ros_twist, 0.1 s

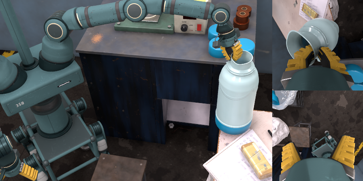R 546 -241 876, 0 0 -100, -53 -85 0, 87. L 591 719 988, 39 8 -92, -90 -18 -40, 3. Camera 1429 -133 1997, -64 30 -71, 51 85 -10

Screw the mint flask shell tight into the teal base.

right_twist: {linear: {x: 0.000, y: 0.000, z: 0.000}, angular: {x: 0.00, y: 0.00, z: 0.00}}
right_gripper: {position: 0.087}
left_twist: {linear: {x: 0.002, y: -0.002, z: 0.006}, angular: {x: 0.00, y: 0.00, z: 0.00}}
left_gripper: {position: 0.025}
